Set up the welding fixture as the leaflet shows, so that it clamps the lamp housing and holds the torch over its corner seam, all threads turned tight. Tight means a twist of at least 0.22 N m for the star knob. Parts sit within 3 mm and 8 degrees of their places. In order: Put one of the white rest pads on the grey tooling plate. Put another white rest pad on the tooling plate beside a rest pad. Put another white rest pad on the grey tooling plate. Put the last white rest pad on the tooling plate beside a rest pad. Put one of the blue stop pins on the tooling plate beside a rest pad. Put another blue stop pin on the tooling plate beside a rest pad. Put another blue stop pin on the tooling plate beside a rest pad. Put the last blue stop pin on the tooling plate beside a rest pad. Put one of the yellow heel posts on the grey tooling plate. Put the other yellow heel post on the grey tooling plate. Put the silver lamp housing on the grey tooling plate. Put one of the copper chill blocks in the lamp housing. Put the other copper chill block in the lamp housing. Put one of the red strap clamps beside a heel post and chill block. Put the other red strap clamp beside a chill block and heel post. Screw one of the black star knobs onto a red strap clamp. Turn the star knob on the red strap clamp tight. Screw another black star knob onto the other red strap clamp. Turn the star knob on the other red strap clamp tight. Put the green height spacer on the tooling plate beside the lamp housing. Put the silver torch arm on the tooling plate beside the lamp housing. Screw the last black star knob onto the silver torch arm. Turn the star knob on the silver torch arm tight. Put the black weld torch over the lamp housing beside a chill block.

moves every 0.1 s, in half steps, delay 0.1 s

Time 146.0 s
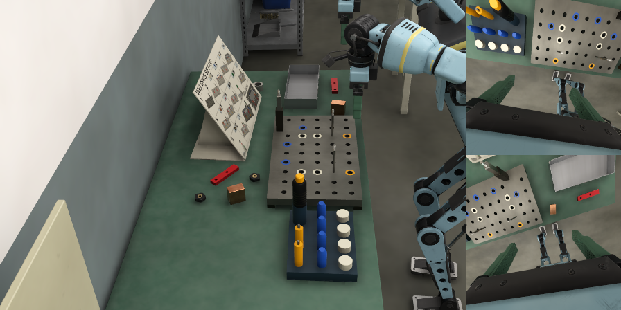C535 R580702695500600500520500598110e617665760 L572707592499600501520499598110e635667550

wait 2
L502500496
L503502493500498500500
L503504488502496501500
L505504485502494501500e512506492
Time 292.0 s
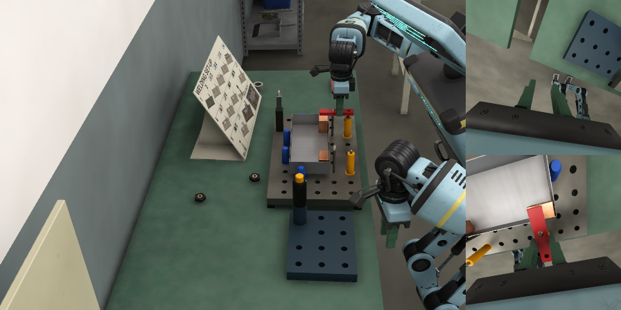C535 R572754660499600500511500599023e606704729 L572730488499600498495502600032e633705449

R500510500
R500510500
R500510500
R500508500
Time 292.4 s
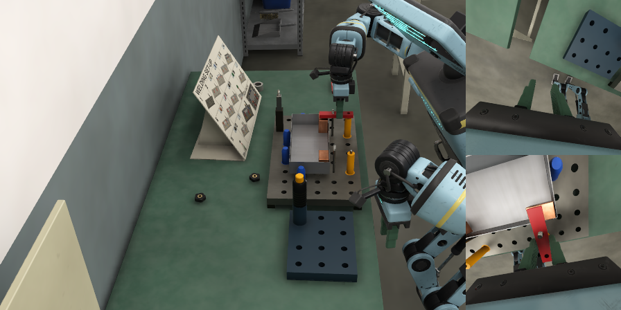C535 R572757659499600500511500599023e606705729 L572730488499600498495502600032e633705449

R500508500
hold
hold
R500498500
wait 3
R500500500500500500510
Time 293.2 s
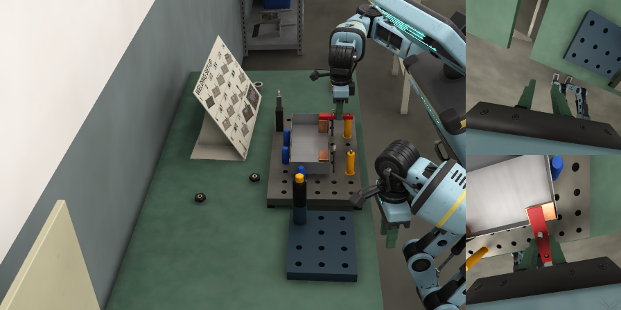C535 R572757660499600500511500599023e605705729 L572730488499600498495502600032e633705449

R500502500
R500504500
hold
R500494500
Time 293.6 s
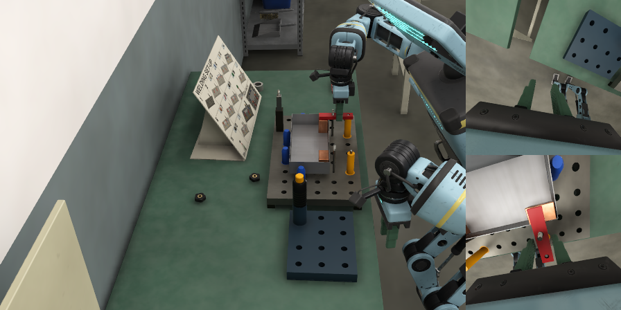C535 R572758660499600500511500599033e605706729 L572730488499600498495502600032e633705449

R501474498
R495456506500504500500
R487444525500512500500
R477446547500520500500
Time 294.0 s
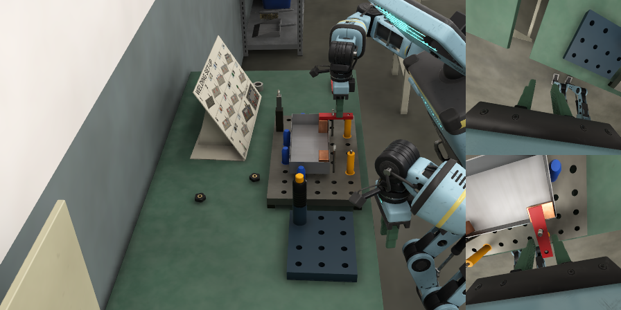C535 R571751661499600500513500599033e607704729 L572730488499600498495502600032e633705449

R469464569500528500500
R465486583500534500513
R469500585500536500500
R473508584500538500500
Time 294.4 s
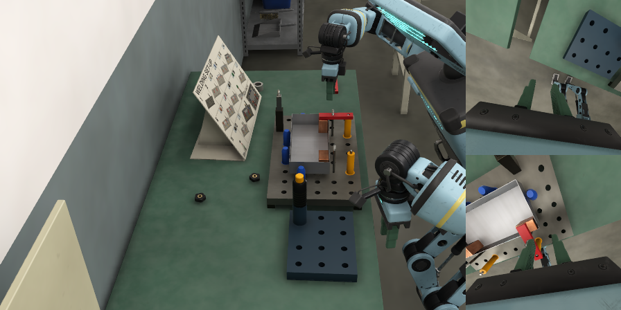C535 R564744676499600500535501594042e616706733 L572730488499600498495502600032e633705449

R478514584500538500500
R485516583502536501500
R491520584502536501500
R495522581500536500500
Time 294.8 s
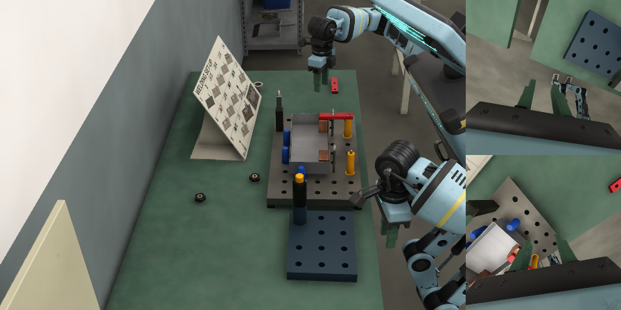C535 R560747695499600500560501580046e625709736 L572730488499600498495502600032e633705449

R499524581500536500500
R505526581502538501500
R510526581502538501500
R514526583502536501500
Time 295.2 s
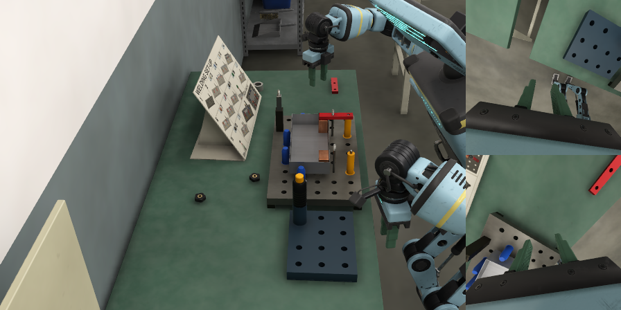C535 R560752710499600500578501563046e632711738 L572730488499600498495502600032e633705449

R519528581502536501500
R525530577500536500500e540516503 Le498500499
R531530577500536500500e544516500
R536530577502536501500e545514498
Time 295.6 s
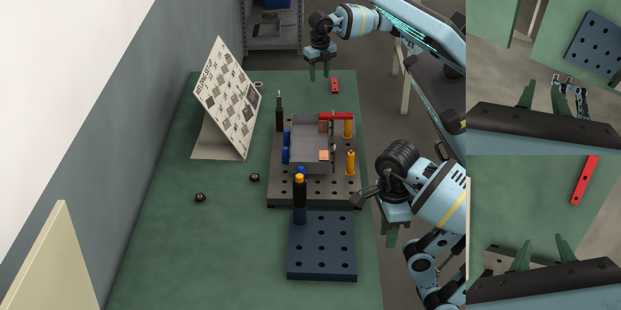C535 R565759730499600500594501535046e643715739 L572731488499600498495502600032e633705449

R540532577500536500500e544512500 Le498500499
R545534577500538500500e544514495
R548534574502536501500
R548532565500532500500
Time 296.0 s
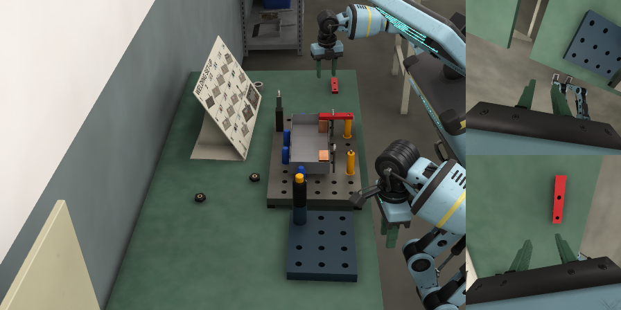C535 R573765745499600500599501511046e650717739 L572730488499600498495502600032e633705449

R540524548500524500500
R526514531502516501500
R511506514
hold
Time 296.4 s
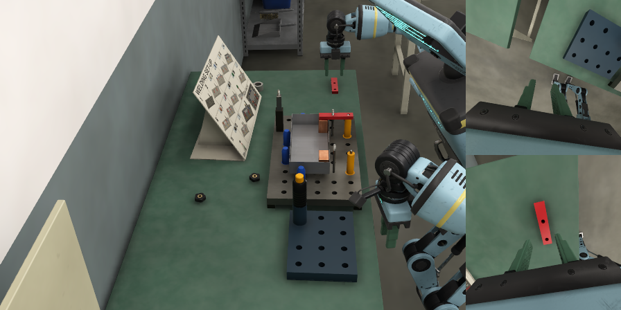C535 R582771757499600501600501491046e658718738 L572730488499600498495502600032e633704449

hold
hold
R500514500
R500530500498500499500
R501544503499502497500
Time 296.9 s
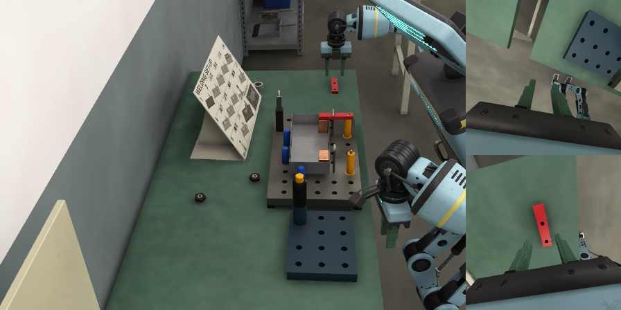C535 R582773757499600501600501492046e657718738 L572730488499600498495502600032e633704449

R501552503e496506498
R502548501
R502536501
R500520500
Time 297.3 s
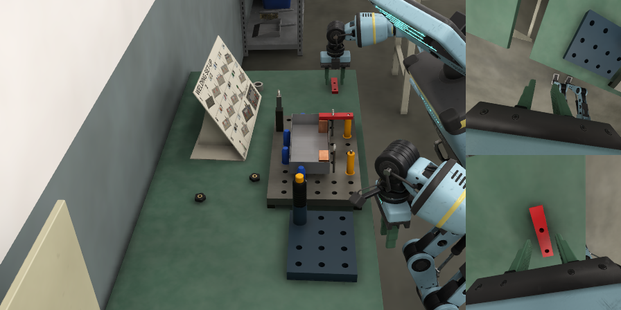C535 R582784757500600500600500491046e656718738 L572730488499600498495502600032e633704449

R500508500
hold
hold
R500500500500500500468
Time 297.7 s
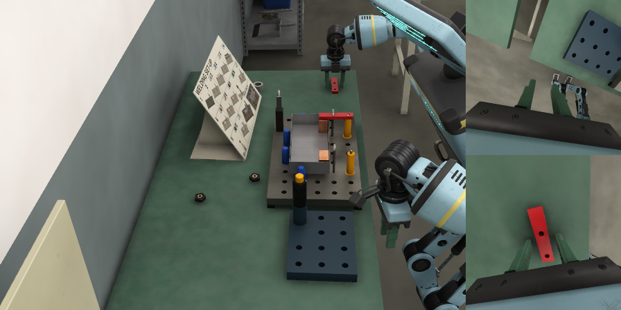C535 R582786757500600500600500491046e656718738 L572730488499600498495502600032e633704449

hold
hold
hold
hold
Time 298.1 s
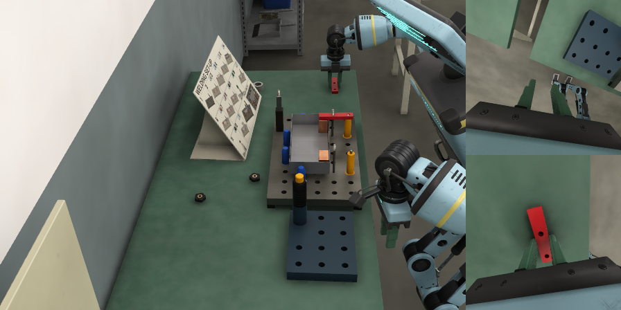C535 R582786757500600500600500491023e656718738 L572730488499600498495502600032e633704449

hold
R500498500
R500480500
R500456500
R498432499
R496416494e500500500
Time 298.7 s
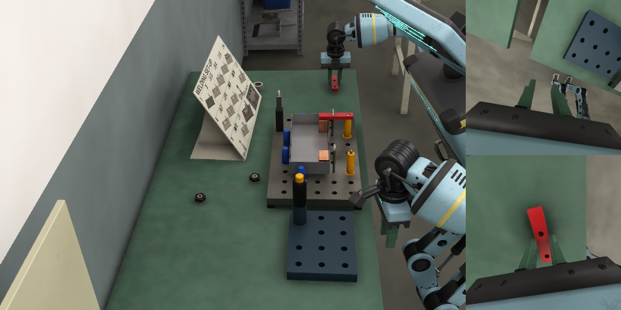C535 R582779757500600500600500491023e657717738 L572730489499600498495502600032e633704449

R482420477498492499500e486500502
R464432458498486499500e470494504
R449446438500480500500e456492505
R442456424500476500500
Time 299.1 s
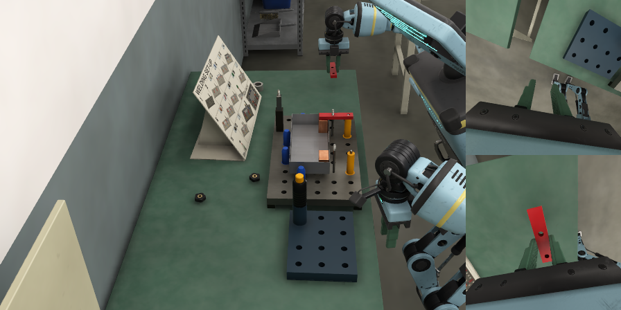C535 R577763751500600500600500498023e651717738 L572730489498600498495502600032e633704449

R441462417500474500500
R445466416500472500500
R447468413500472500500
R450472410500472500500
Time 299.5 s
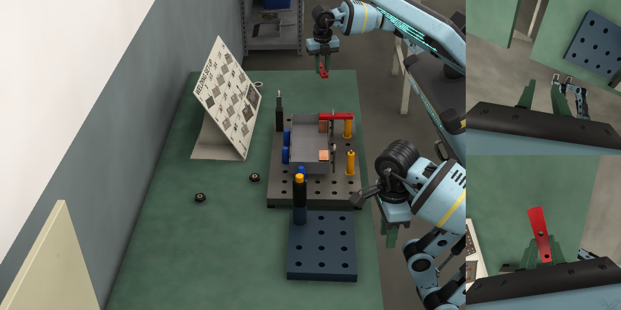C535 R565755733500600500598500518023e639713739 L572730488499600498495502600032e633704449

R455474405500470500500
R460476403500470500500
R464476403500470500500
R468476400498470499500
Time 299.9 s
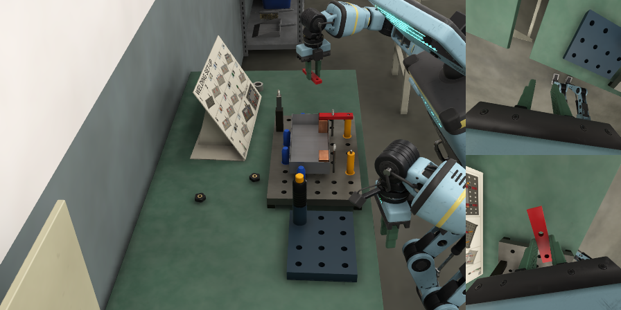C535 R555750712500600500592500540023e624709736 L572730488499600498495502600032e633704449

R472478400498470499500e435478480
R478480398500468500500e438474477 Le504496500
R485480397499468502500e442476472
R490482395500468500500e438478468
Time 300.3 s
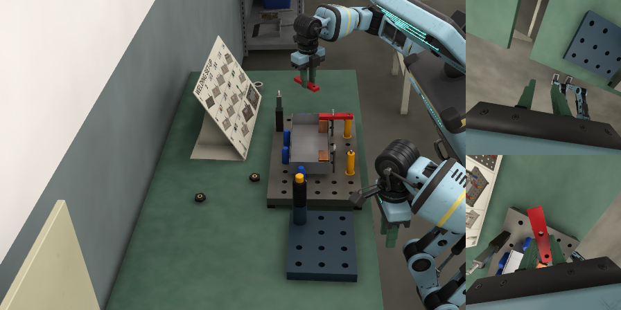C535 R549745689500600500579500561023e610704731 L572730488499600498495502600032e633704449

R495482393500468500500e436476463
R500484393500468500500
R508486394497468501500
R511488396498470499500
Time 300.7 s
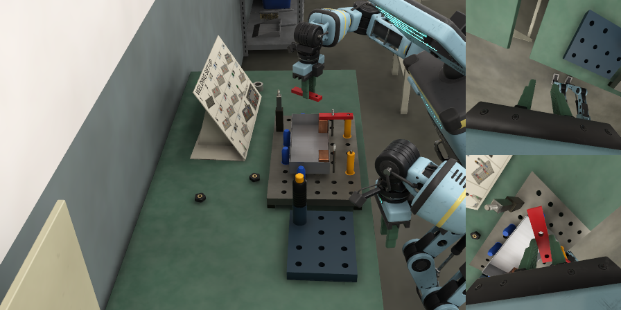C535 R548742666500600501562499578023e596700722 L572730488499600498495502600032e633704449

R519490394500470500500
R522492396500470500500e446478445
R529494397500470500500e448476440
R532496398499470502500e450482436
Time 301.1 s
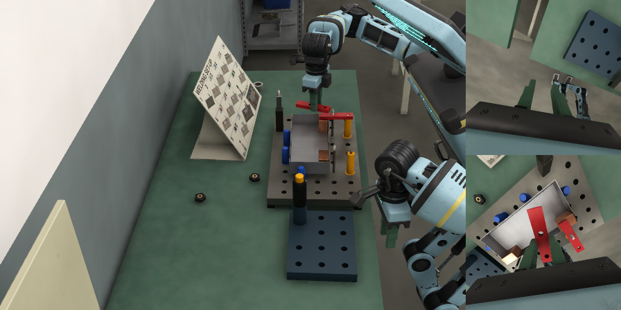C535 R553740642500600501542499591023e583695710 L572730488499600498495502600032e633704449

R536502400498472499500e452488435
R539506403498472499500e457484430
R542514407500474500500
R540522415500476500500
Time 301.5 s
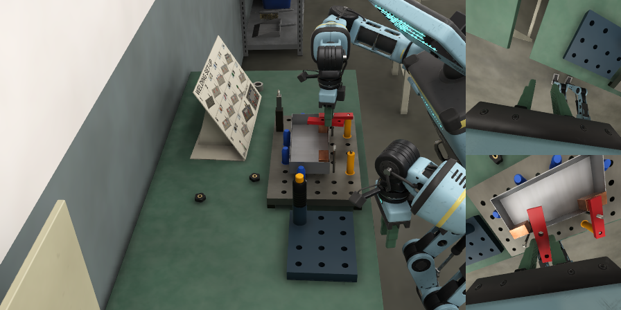C535 R561741621500600501521500598023e573692694 L572730488499600498495502600032e633704449

R530530443498484499500
R514534473497492501500
R505522494
R501504498500500500500
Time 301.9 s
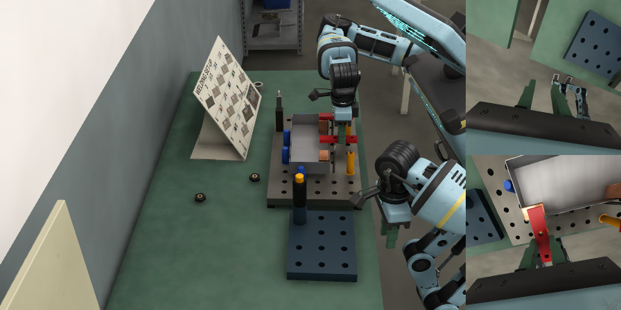C535 R566748610500600500511500599023e569695687 L572730488499600498495502600032e633704449

R500498500
hold
hold
R498500499
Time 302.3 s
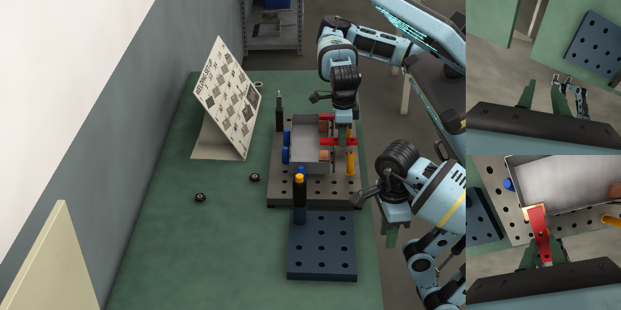C535 R566748610500600500511500599023e569695687 L572730488499600498495502600032e633704449

R498502499
R498506499
R500508500
R500510500
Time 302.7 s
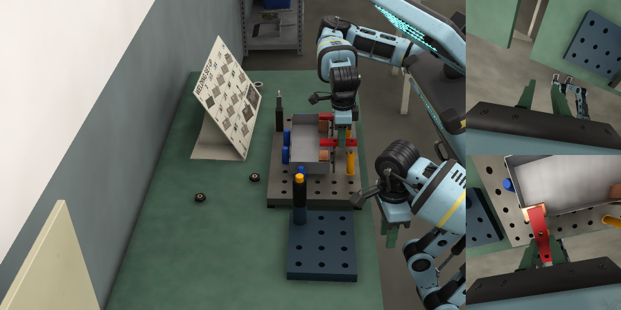C535 R566749610500600500511500599023e569696687 L572730488499600498495502600032e633704449

R500510500
R500508500
R500508500
R500508500
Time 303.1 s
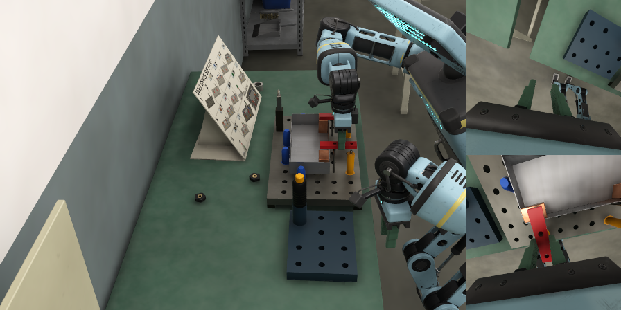C535 R566752610500600500511500599023e569697687 L572730488499600498495502600032e633704449

R500508500499500502500
R500510500
R502510501
R500510500
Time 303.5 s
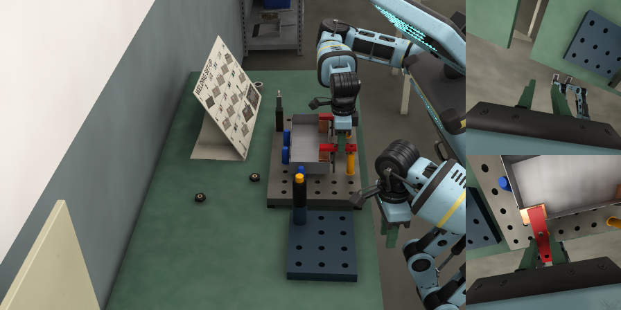C535 R566754610499600500511500599023e568699687 L572730488499600498495502600032e633704449

R500508500
R500508500
R500510500
R500510500
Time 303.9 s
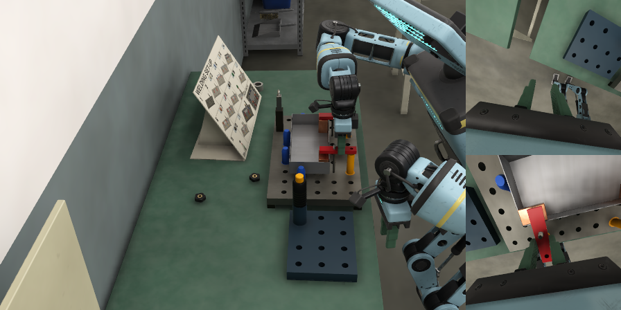C535 R566756610499600500511500599023e568700687 L572730488499600498495502600032e633704449

R500508500
hold
R500502500
hold
hold
R500498500
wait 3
R500500500500500500510
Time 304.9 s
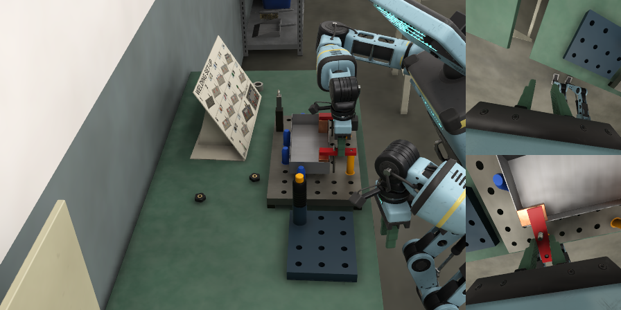C535 R566757610499600500511500599023e568701687 L572730488499600498495502600032e633704449

R500502500
R500504500
hold
R500494500
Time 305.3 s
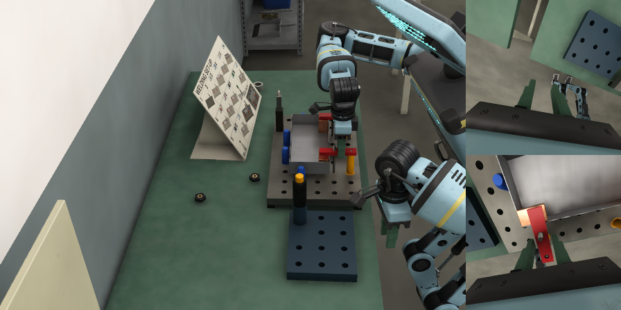C535 R566758610499600500511500599033e568701687 L572730488499600498495502600032e633704449

R500474500
R491460500
R467462505
R438474507
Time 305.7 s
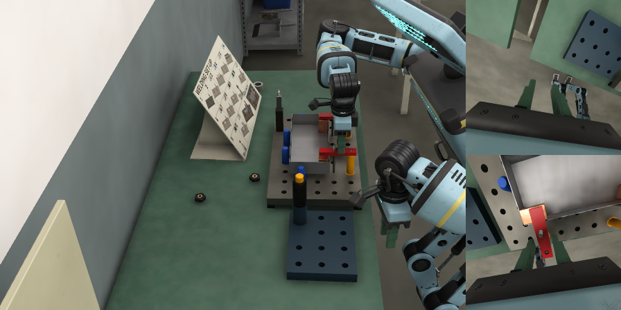C535 R564752610499600500511500599033e569698687 L572730488498600498495502600032e633704449

R412494511
R398512512500498500520e495508491
R393522514
R393526514
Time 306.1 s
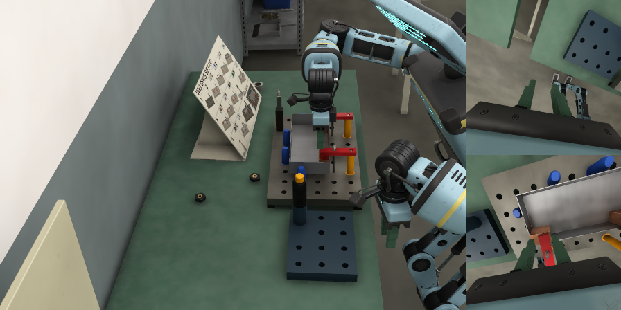C535 R544751612500600500510500599043e568700685 L572730488498600498495502600032e633704449

R396534513
R396538513
R398540513
R401542511
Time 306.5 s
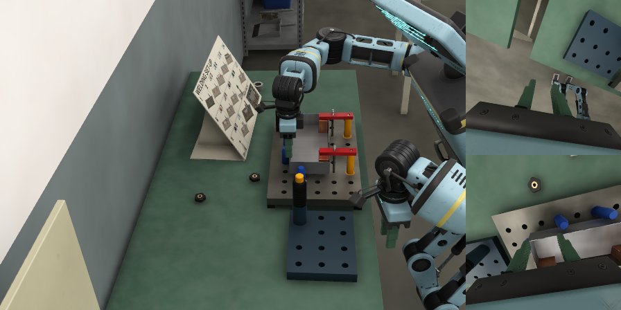C535 R522758615501600500510500599053e564706678 L572730488499600498495502600032e633704449

R406546510
R417546509
R440542506
R465534504
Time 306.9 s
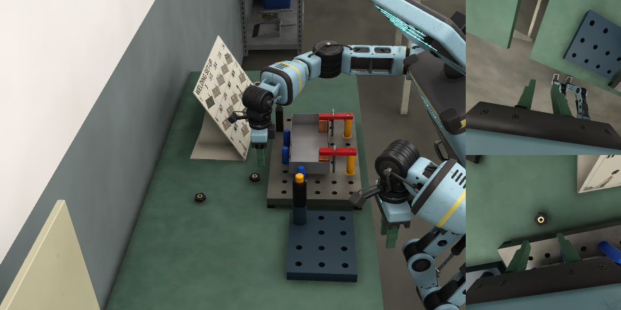C535 R504767617501600500510500599053e562710668 L572730488499600498495502600032e633704449

R484518502
hold
hold
R501512498
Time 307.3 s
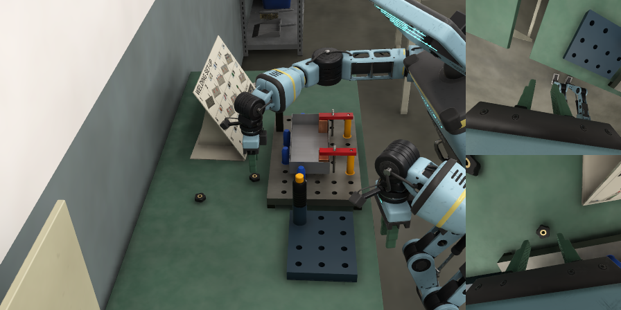C535 R500771618500600500510500599053e561713664 L572730488498600498495502600032e633704449

R498528499
R498544499
R498552499500502500500
R501548498
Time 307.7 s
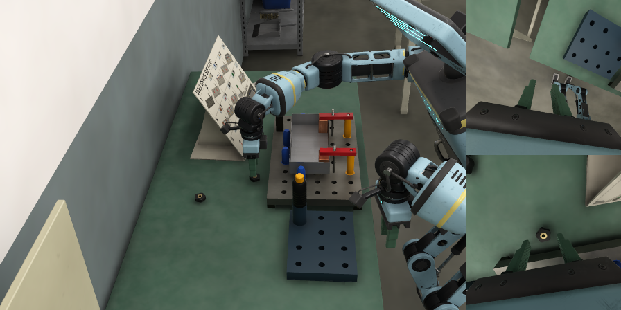C535 R499778618500600500511500599053e561717663 L572730488499600498495502600032e633704449

R500536500
R500520500
R500510500
hold
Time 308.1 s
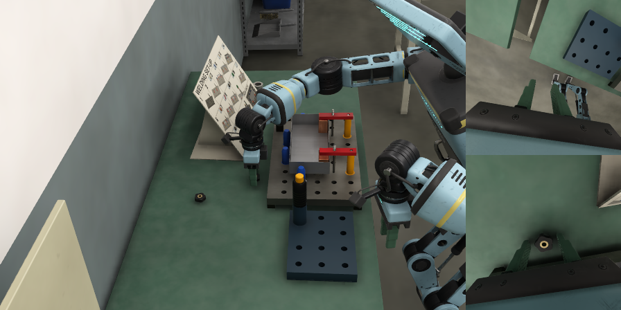C535 R499785618500600500511500599053e562720662 L572730488499600498495502600032e633704449

hold
R500500500500500500468
hold
hold
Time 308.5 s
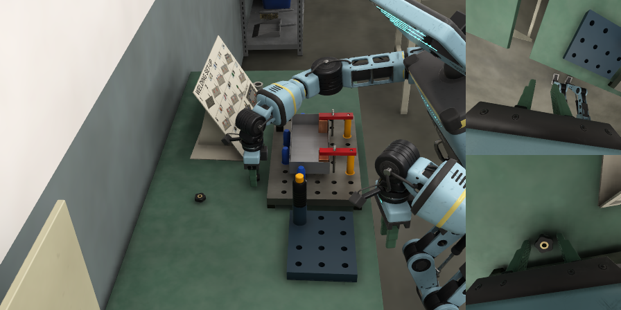C535 R499785618500600500511500599039e562720662 L572730488499600498495502600032e633704449

hold
R500496500
R500480500
R500458500
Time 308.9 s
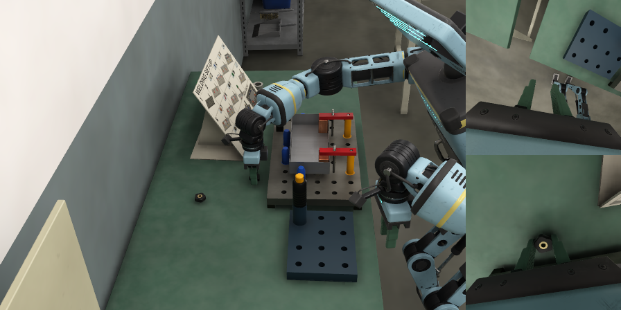C535 R499785618500600500511500599032e561719662 L572730488499600498495502600032e633704449

R500432500
R504412500500498500500
R526412496500494500500e503446528
R552424492500488500500
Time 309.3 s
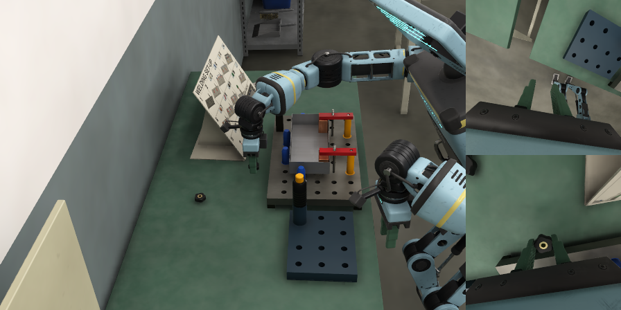C535 R500769617500600500510500600032e562710666 L572730488499600498495502600032e633704449

R571434492501482498500
R586440490501478498500
R595448488501478498500
R598456487499478497500
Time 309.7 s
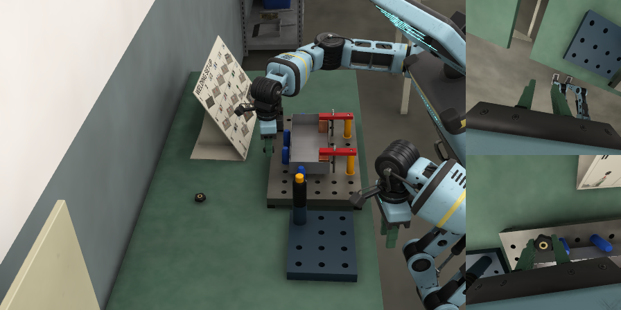C535 R517755615499600500496500600032e565702678 L572730488499600498495502600032e633704449

R598458487499476497500
R600462488499474497500
R602468487500474500500e513478525
R602474487501476498500e511476520
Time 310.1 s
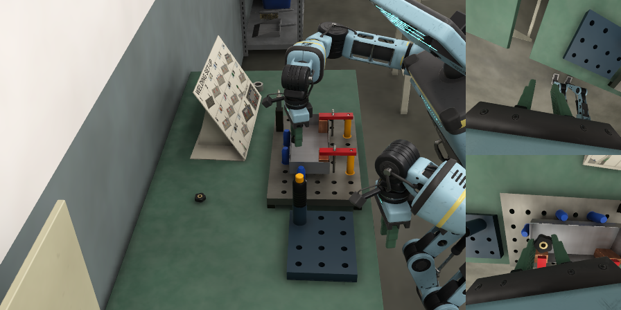C535 R538746613499600500478500597032e568698685 L572730488499600498495502600032e633704449

R601486486501476498500
R591500488501478498500
R561518492499484497500
R528528495
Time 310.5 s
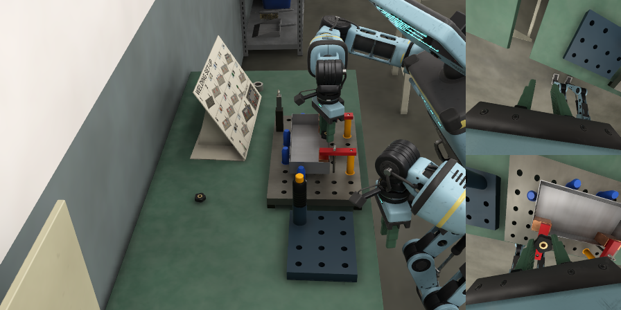C535 R559744610498600500461499592032e569696686 L572730488498600498495502600032e633704449

R510522498
R503508497
hold
R500500500500498500500
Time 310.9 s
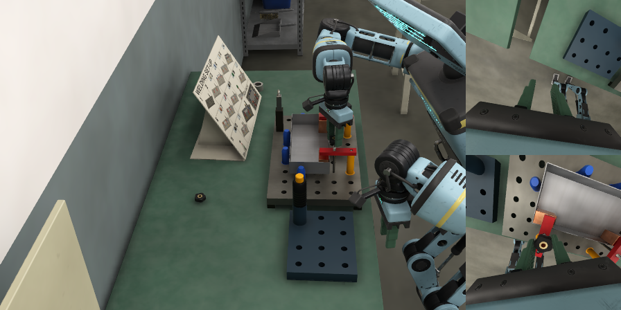C535 R561748610499600500460500592032e568698686 L572730488499600498495502600032e633704449

hold
hold
hold
R500502500
R501504503
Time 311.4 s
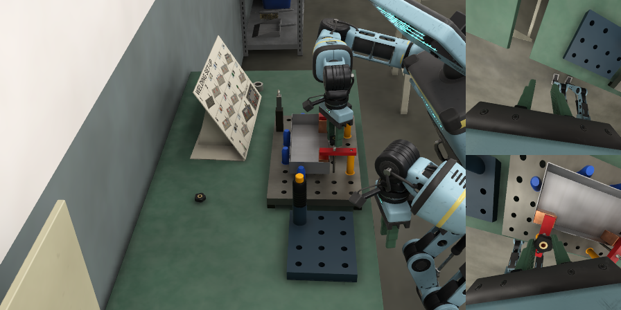C535 R561748610499600500459500591032e568698687 L572730488499600498495502600032e633704449

R501506503
R499508502
R499510502
R500512500
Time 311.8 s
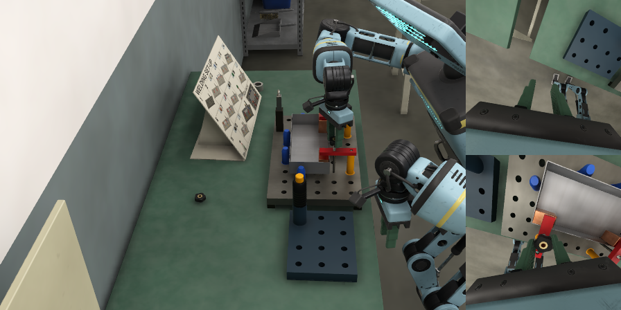C535 R561749610499600500459500591032e568699687 L572730488499600498495502600032e633704449

R500512500
R500510500
R500510500
R500510500
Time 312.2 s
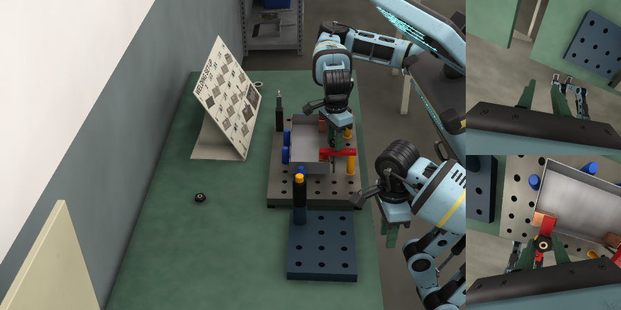C535 R561752610499600500459500591032e568700687 L572730488499600498495502600032e633704449

R500510500
R500510500
R500500500
hold
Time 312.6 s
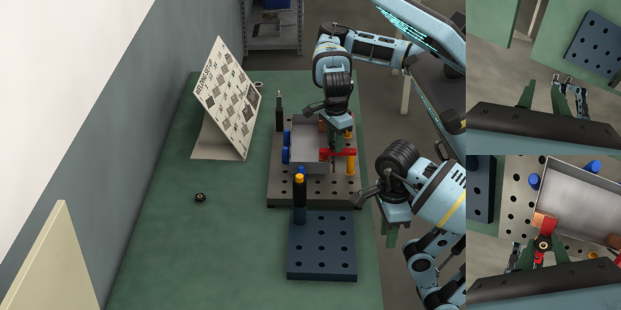C535 R561753610499600500459500591032e568701687 L572730488499600498495502600032e633704449

hold
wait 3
R502500501502546501500
R502500501502590501500
R502500501501604498500e502486496
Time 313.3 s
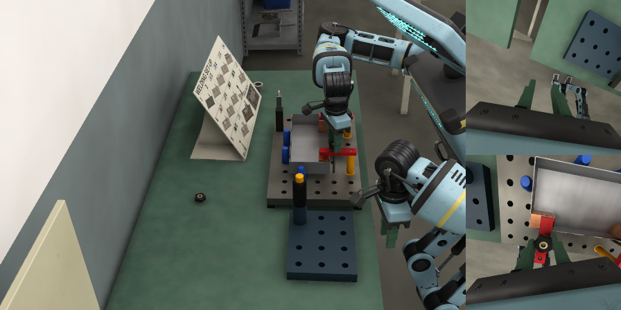C535 R561753610499600500492500600032e568701687 L572730488499600498495502600032e633704449

R502500501501606498500
R500500500501606498500
R500500500501606498500
R500500500501606498500e503482499
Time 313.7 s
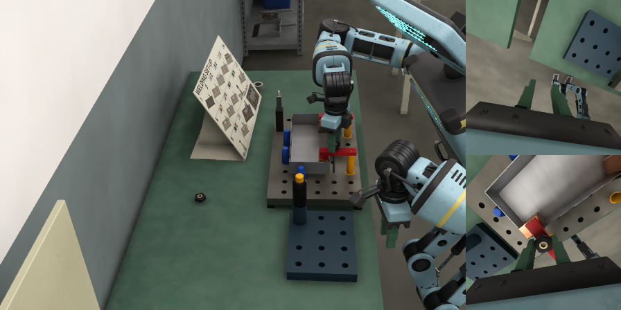C535 R561753610499600500567501575032e569698687 L572730489499600498495502600032e633704449

R500500500501606498500
R500500500501606498500
R500500500501604498500
R500500500499606497500e503486497
